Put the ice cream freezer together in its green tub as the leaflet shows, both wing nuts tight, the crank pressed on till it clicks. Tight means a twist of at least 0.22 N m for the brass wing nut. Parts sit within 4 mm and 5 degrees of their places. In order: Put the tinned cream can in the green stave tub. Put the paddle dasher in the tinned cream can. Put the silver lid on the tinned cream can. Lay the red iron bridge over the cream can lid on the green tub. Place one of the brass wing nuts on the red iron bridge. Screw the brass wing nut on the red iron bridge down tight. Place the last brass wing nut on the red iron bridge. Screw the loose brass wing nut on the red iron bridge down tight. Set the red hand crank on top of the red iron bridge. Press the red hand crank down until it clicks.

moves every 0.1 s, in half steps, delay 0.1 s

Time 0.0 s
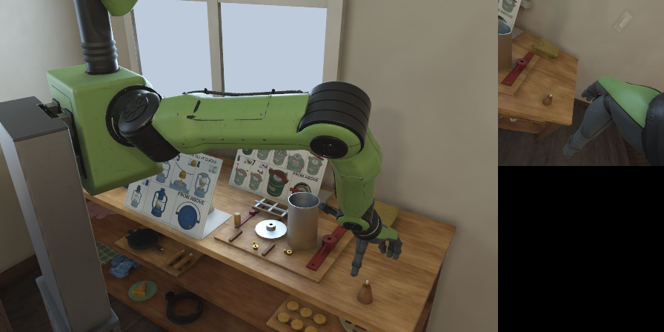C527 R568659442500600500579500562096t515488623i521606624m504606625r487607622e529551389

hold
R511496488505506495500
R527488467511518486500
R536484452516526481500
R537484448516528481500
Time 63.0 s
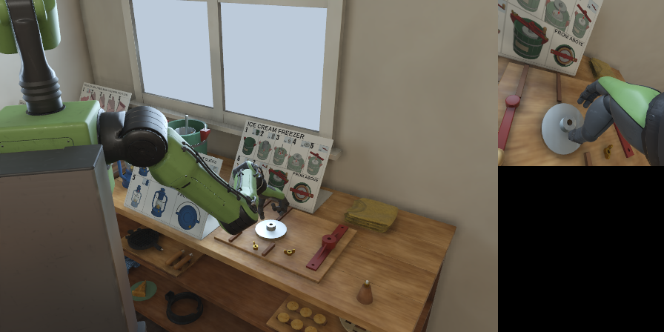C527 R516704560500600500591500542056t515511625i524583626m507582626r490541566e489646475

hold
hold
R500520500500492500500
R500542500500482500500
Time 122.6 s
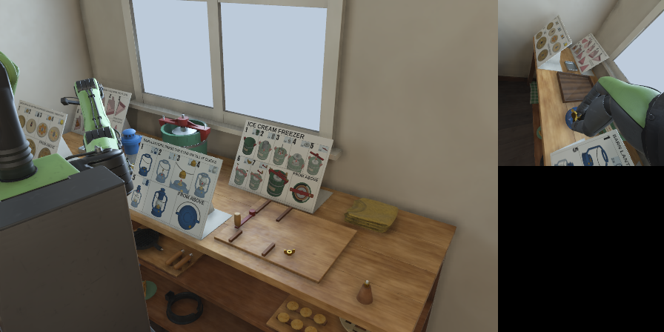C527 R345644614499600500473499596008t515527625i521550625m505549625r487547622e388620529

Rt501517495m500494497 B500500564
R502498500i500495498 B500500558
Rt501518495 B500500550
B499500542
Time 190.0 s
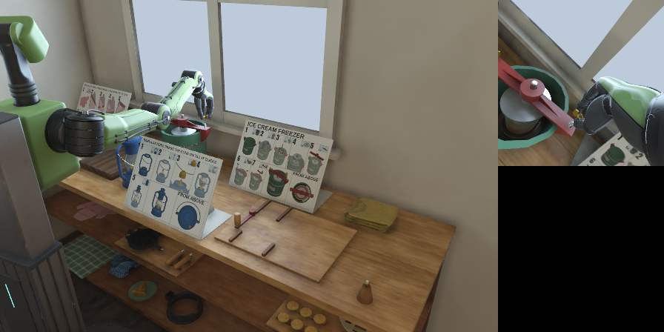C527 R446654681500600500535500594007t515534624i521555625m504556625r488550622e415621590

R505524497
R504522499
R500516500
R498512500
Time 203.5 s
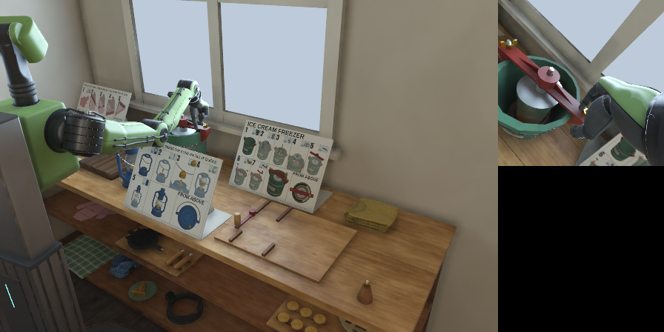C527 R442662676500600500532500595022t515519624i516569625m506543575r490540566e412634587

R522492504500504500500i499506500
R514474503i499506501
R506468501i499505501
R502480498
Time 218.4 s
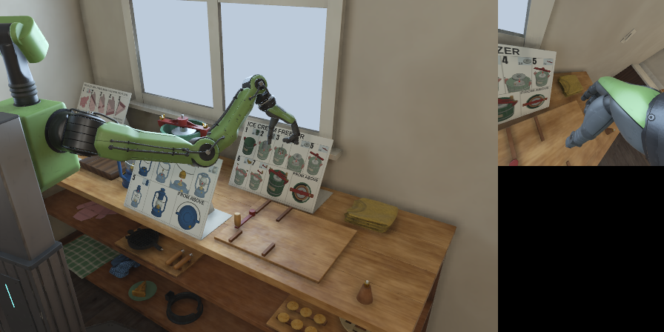C527 R526643582496600492600504501076t515497625i519601626m504576622r488562616e460633541

Rm500511499
Rm500504500r500509498
hold
B500500502
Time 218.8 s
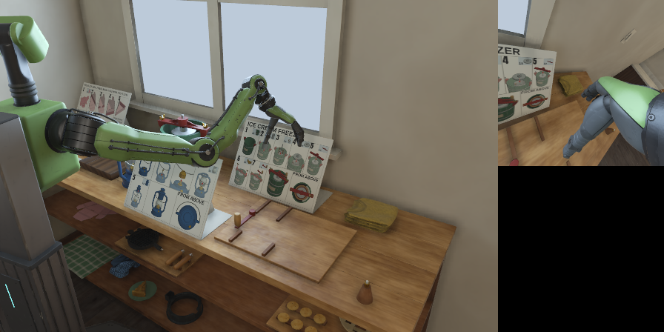C527 R526643582496600492600504501096t515488623i521606624m504606625r487604622e460633541

B500500511
B500500525
R499500504 B500500539
R497500505500500500500 B500500551
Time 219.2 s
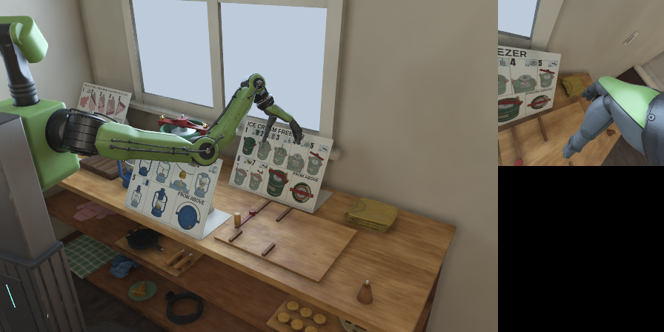C527 R524643588496600492600504504096t515488623i521606624m504607625r488606622e459633545

B500500561
R498498502 B500500568
R498498502 B500500573
B500500577
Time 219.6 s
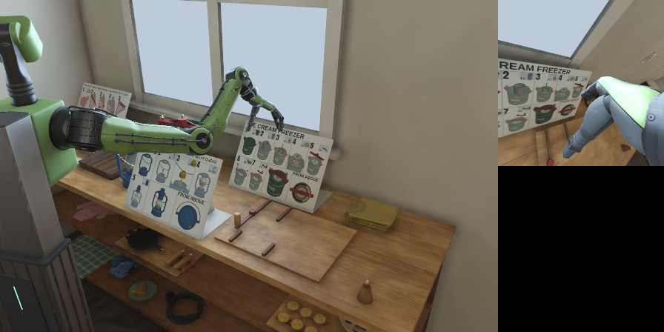C527 R508643619497600492598505521096t515488623i521606624m504607625r488606622e452633565

R498500502 B500500579
B500500577
B500500573
B500500567
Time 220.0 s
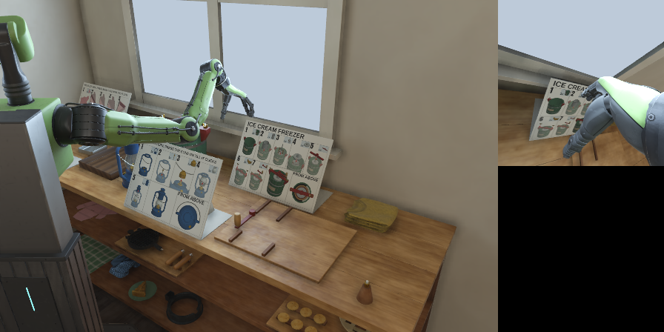C527 R480643654499600492590505542096t515488623i521606624m504607625r488606622e437633589

B500500559
B500500549
R502498498 B500500537
B500500524
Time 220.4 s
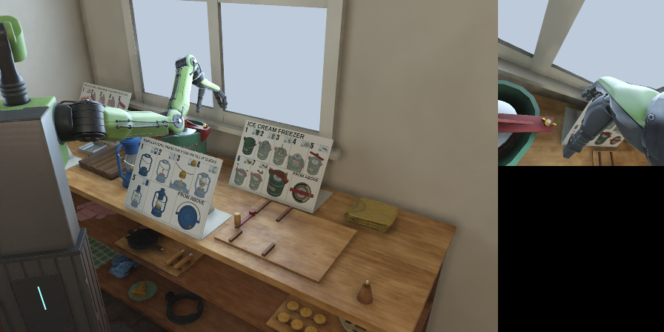C527 R452643677501600491582504558096t515488623i521605624m504607625r488606622e422633605

hold
R504500499
hold
hold
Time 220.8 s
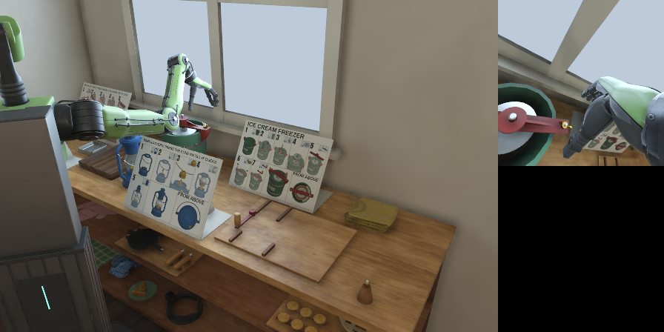C527 R446643682501600491579504561096t515488623i521605624m504607625r488606622e418633608

hold
hold
R497518504498498498500t500507501i500493501m500492500r500492500
R497536505t500511501i500489501m500488500r500488500
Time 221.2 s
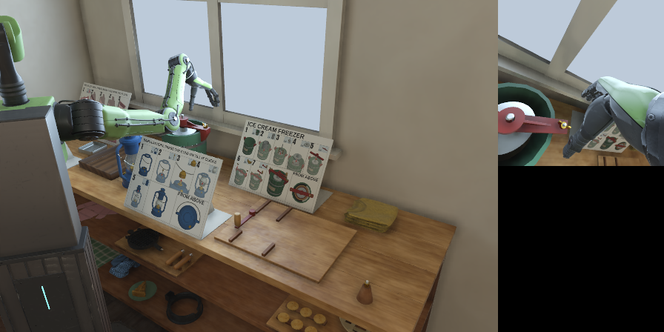C527 R446643681501600491579504561096t515488623i521605624m504607625r488606622e419633608

R497546505496498497500t500515501i500486501m500488500r500488500
R495544503496498497500t500513500i500488500m500488500r500488500
R496542501499498496500t500513500i500489500m500488500r500488500
R498542502t500513500i500489500m500488500r500488500
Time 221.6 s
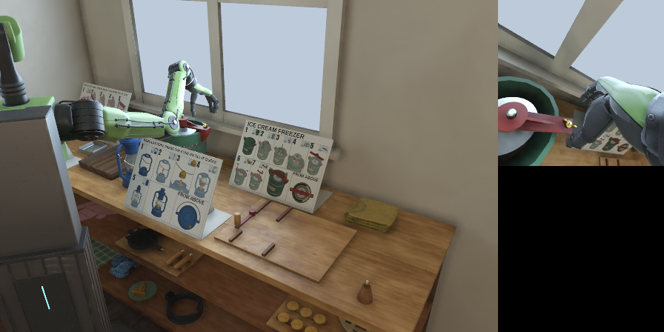C527 R446651682503599490578504562074t515503624i521591626m504593625r488593622e418637607

R498544502500500498500t500514500i500489500m500488500r500488500
R498542500498500498500t500511500i500489500m500488500r500488500
R500536500t500499500i500499500m500499500r500494500
R500528500500500498500t500504499i500497499m500498499r500495500
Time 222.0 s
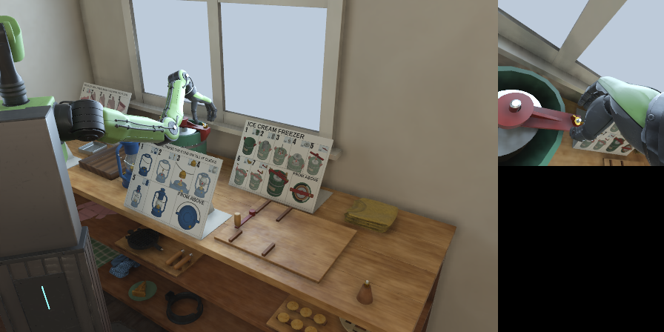C527 R445660682505599489578503563044t515518624i521577626m504578626r488577622e418642604

R500516500t500501500i500496500m500496500r500497500
Rt500504500m500495500
Rt500503500m500496500
Rt500504500i500498500m500499500
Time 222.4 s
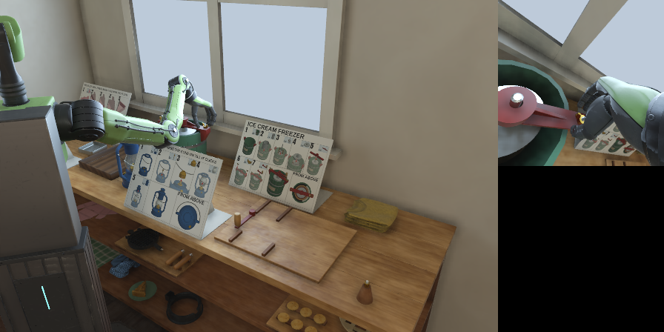C527 R446664682506599489578502563038t515520624i521573626m504573625r488572622e418644603

Rt500502500i500496500m500497500r500497500
Rt500503500i500494500m500495500r500495500
Rt500504500i500494500m500495500r500495500
Ri500494500m500495500r500495500
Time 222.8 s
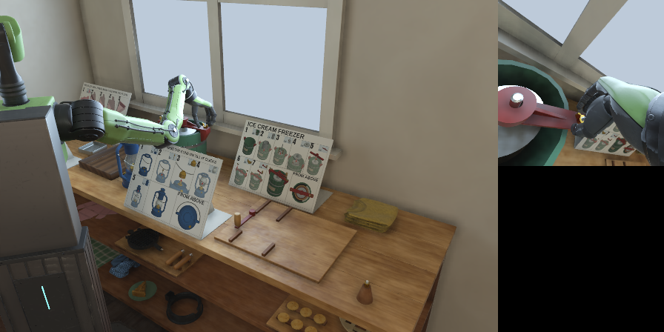C527 R446664682506599489578502563031t515523624i521568626m504570625r488569622e418644603

Rt500504500i500494500m500495500r500495500
Rt500504500i500494500m500495500r500495500
Ri500494500m500495500r500495500
Rt500504500i500494500m500495500r500495500
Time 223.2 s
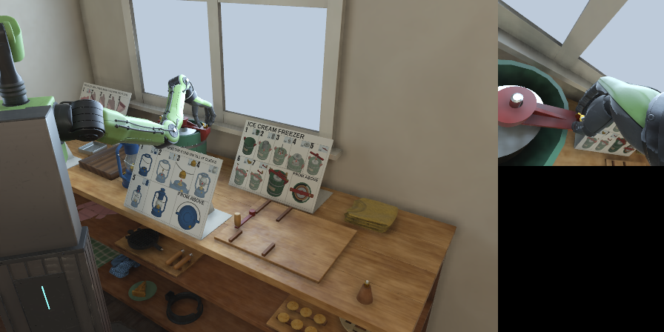C527 R446664682506599489578502563020t515528624i521561626m504564625r488563622e418644603

Rt499504500i500494500m500495500r500495500
Rt499504500i500493500m500499500r500495500
Rt500504500r500495500
Rt500504500i500498499r500495500
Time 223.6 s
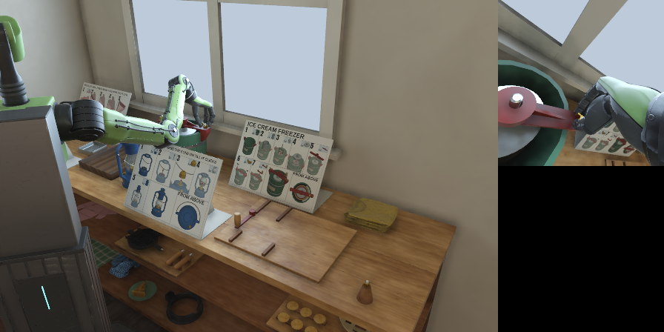C527 R446664682506599489578502563010t515532624i521555626m504560626r488557622e418643603

Rt500505500r500495500
Rt500505500i500499499r500499500
Rt500505500
R496500497t501512496i499488496m500496498r500497498
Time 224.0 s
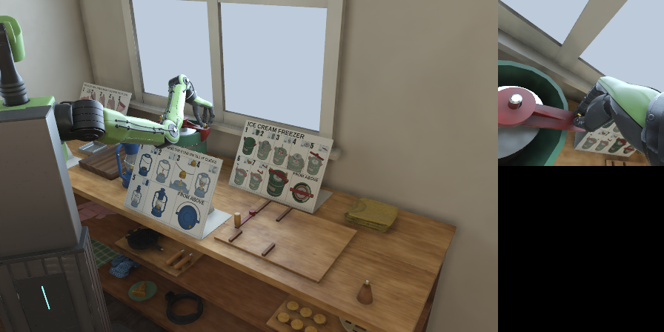C527 R446664683506599490578502563005t515536625i521553626m504561626r488553622e418643603

Rt503525488i498480491m500492496r501494497
Rt505535481i497474487m500488495r501493497
Rm500490496
hold
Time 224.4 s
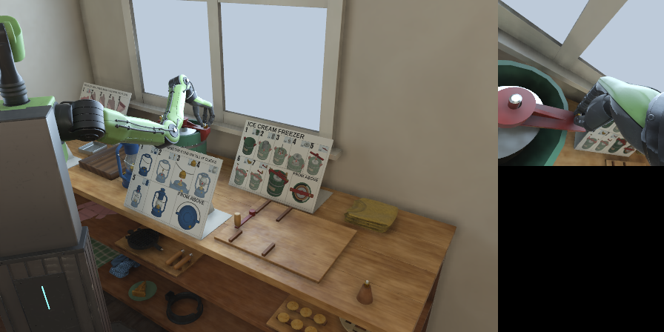C527 R446664683506599489578502563001t515539624i521551626m504558624r488553622e418643603

Ri497475487
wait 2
R498498498501512506500
R500498498504522511500
R502498498505528515500
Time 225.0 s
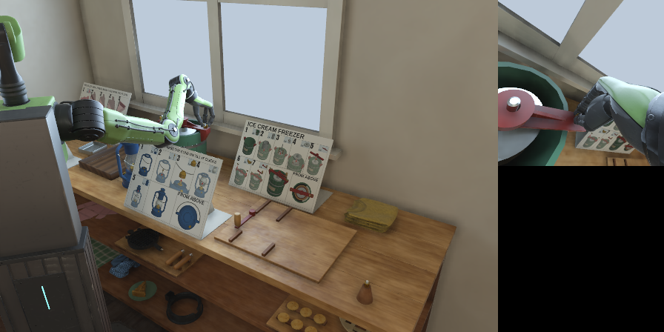C527 R446664683503599490581504559001t516539624i521551626m503558624r488553622e418643604

R502498498505530515500
R500496498505530515500
R500496498503530513500
R500496498503528513500
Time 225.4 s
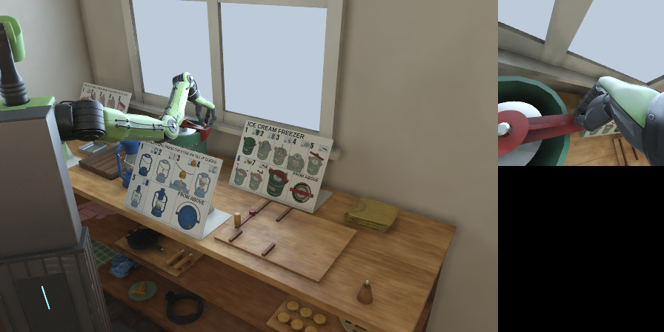C527 R447664683491599494590511541001t516538624i521551626m503558624r488552621e417640606

R500496498505530513500t503534481r500497499
R500496498505532513500
R500496498503530513500
R500496498503530513500
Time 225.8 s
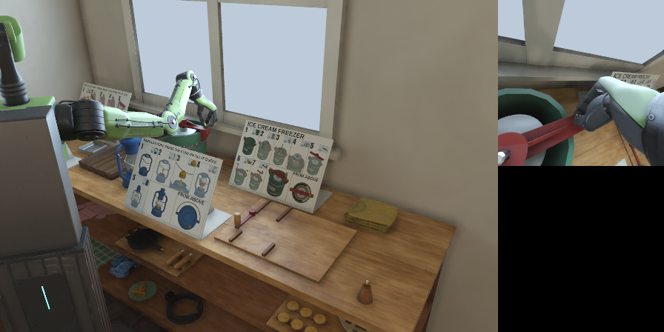C527 R448664683482598499596518522001t516538624i521551626m503558624r488552621e417636608

R500494498504532511500
R500494498504532511500
R500496498504532511500
R500494498504532511500t503536481m501493498
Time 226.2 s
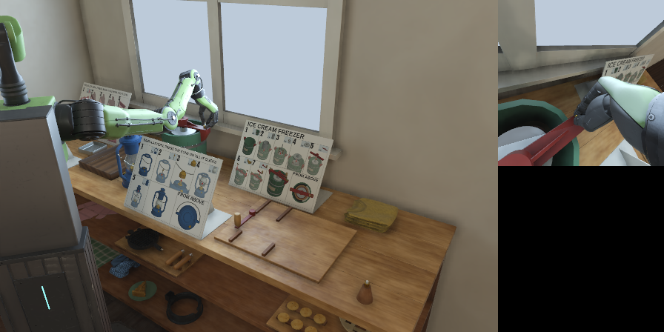C527 R448664683474597505597526502001t515537624i521550626m503558624r488551621e416632610

R500494498504532511500
R500494498504532511500
R500494498504534511500
R500496498504534509500
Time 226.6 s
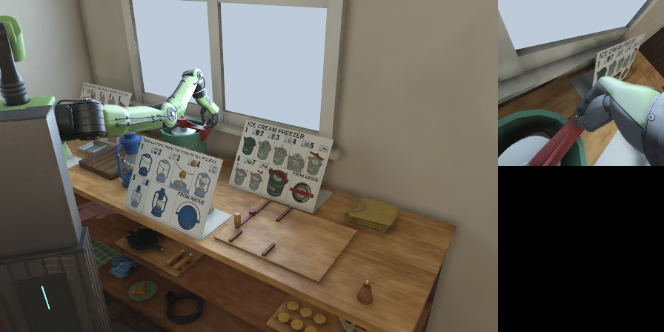C527 R449664682470595513593532482002t515536624i521549625m504558624r487552621e416629611

R500496500504534509500
R500496500504534509500t505538480i497479489r501497499
R500496500504532509500
R498496502503522507500
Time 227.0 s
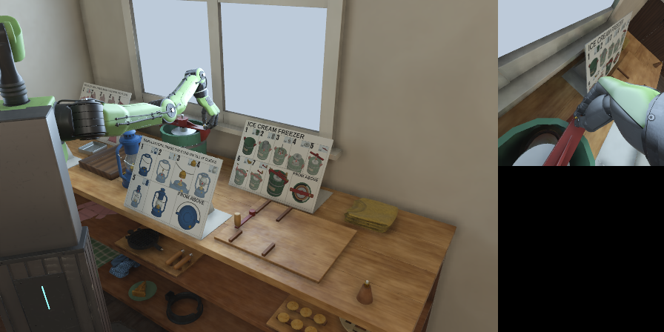C527 R450664682469593521585537462002t512535625i521547624m504558624r488553621e416625613

Ri497483491r500497499
R497496504t512538479
hold
hold
R498498502502510500500
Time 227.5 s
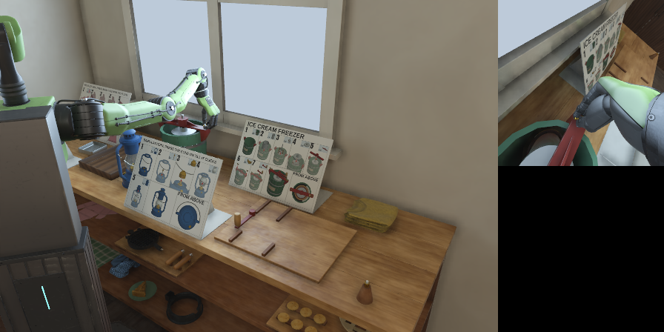C527 R450664682468592523582539457001t509536624i521546624m504559625r488555621e415623613

R498498502504518503500t513538479m500491497
R498498502503522505500
R498498502503520505500
R498498502502514502500t515539479i498486493
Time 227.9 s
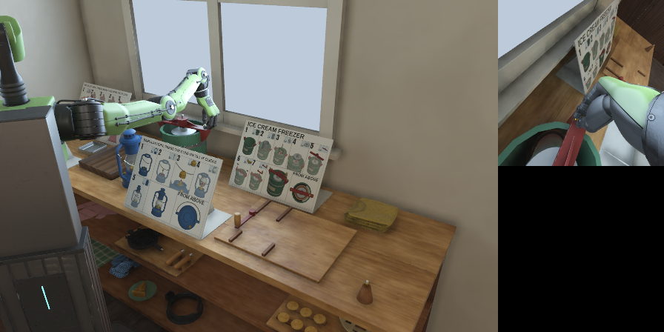C527 R450664681470592527577540450001t509535624i521544623m504559625r488556621e415622614

hold
Rt517540479i498488494
hold
Rt514532487i499491496m500493498r500496498
Rt505511497i499497499m500498499r500498500
Rt500499500i499501500m500501500r500501500
Rt500498500i499502501m500503500r500502501
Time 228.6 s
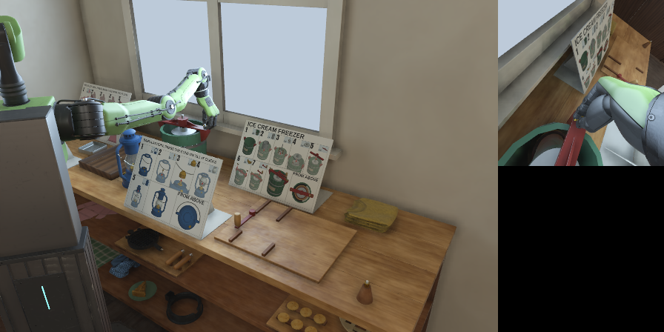C527 R450664681471591528575540447002t509534624i521543623m504559625r487556621e415622614

Rt500498499i500503501m500504500r500503500
Rt501497499i500504501m500505500r500504500
Rt504491499i500520501m500511500r500512500
Rt505494501i500522501r500511500
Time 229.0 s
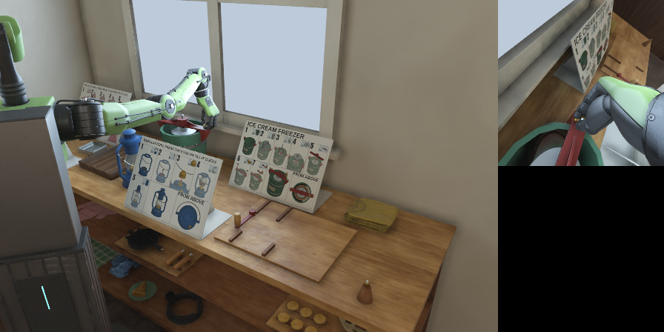C527 R450664682470591528574541447008t508532624i520547624m504562625r487560622e415621614

Rt505497501i501519501m500511501r500508500
Ri501506500m500510502r500499500
Rt502502500i501502500m500508502
Rm500508502
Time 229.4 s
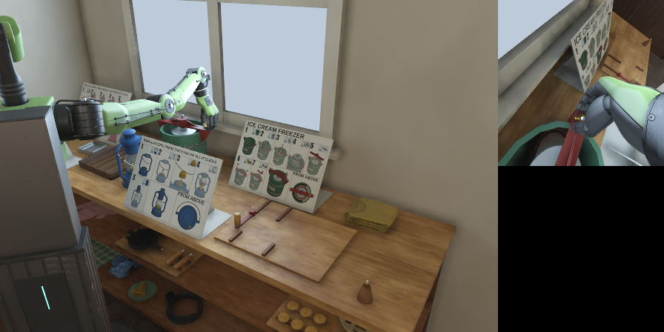C527 R449663682471591529574541447027t513526625i521566625m504570624r487570622e415621614

Rt501501500
Rm500508503
Rm500509503
R502500500500498500500i500500501
R504486503500484500500m500510503
R504470503500470500500i500499500
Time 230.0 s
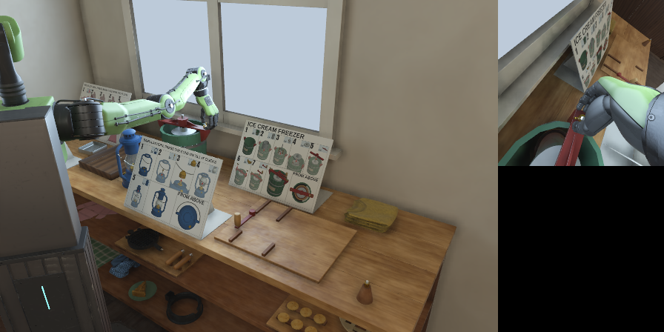C527 R449663682470591529574541447027t515527624i521567625m504571625r487567622e415621614

R503456505502462500500m500498500
R502450502502462500500m500491499
R500432500504466501500m500488498
R500418500506474501500m500491499
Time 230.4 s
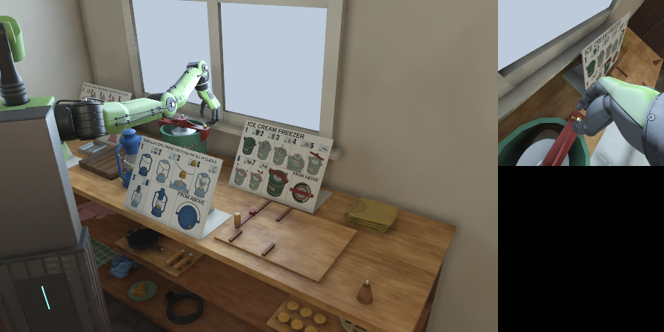C527 R450655682464591521585541467028t515527625i521566625m504575627r487567622e417618614

R502440500506486501500
hold
R500498500
hold
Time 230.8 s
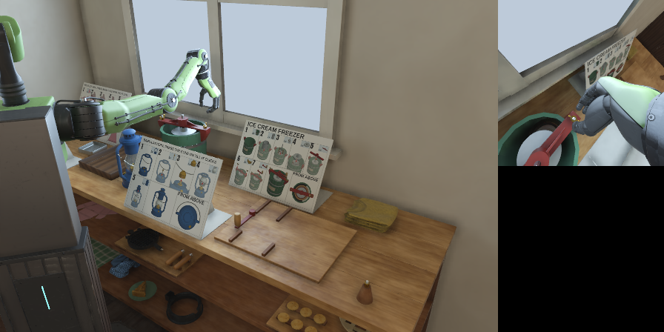C527 R450644682461590519588543479024t515527625i521566625m504567626r487567622e418614614

hold
Rt500496501i500506502m500502501r500499500
Rt500484502i501519503m500512502r501488493
Rt500470501i502528502m501526502r502474475
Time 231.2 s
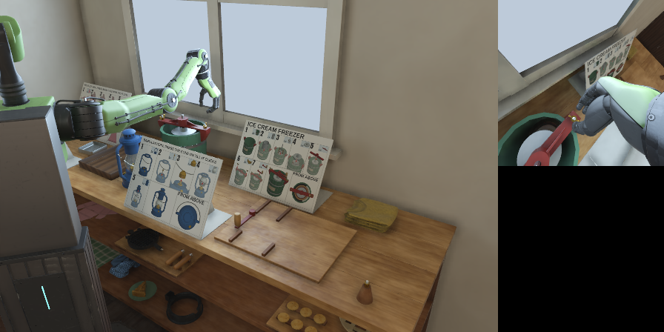C527 R450644682461590519588543478028t515526625i521569626m504568626r487567622e418614614

Rt501467498i502532497m502532500r502475458
Rt501475497i502522496m502528498r502486453
hold
Rt500494498r500500488
